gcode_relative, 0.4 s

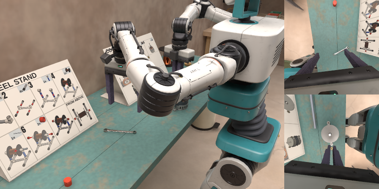R 300 48 144, 0 0 -100, -99 16 0, 10. L 330 381 178, 0 0 -100, 99 13 0, 108. Base. Camera -172 991 618, 51 -73 -45, -82 -58 0

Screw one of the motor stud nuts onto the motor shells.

T1 G91 G1 X-0.1 Y0.1 Z-29.2 A-0.2 B0.3 C-6.4 S7.4
